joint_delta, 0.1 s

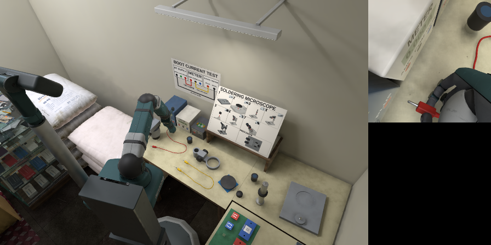R joints -8 72 78 21 133, 672 98 850, 48 51 -72, -35 -64 -69, 1, tips 18 33 107, 20 54 108, 7 45 63. Torso joints 809. Base. Camera -416 -466 2156, 64 26 -72, 28 -96 -9

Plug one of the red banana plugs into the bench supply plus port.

R496514470516504499t500505497i501491494m500500500 B500500500
